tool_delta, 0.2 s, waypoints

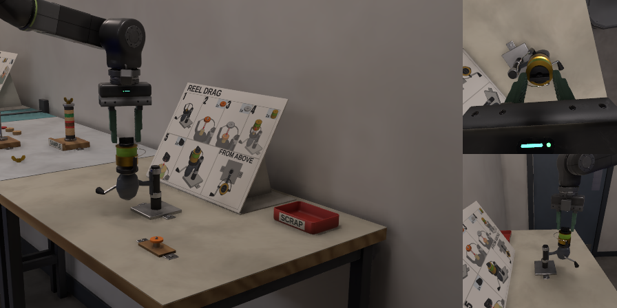R -234 276 1319, 0 100 0, -95 0 -30, 42. Camera 469, 0 23 97, 100 -1 0

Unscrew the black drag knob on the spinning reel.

R500500500500500500460
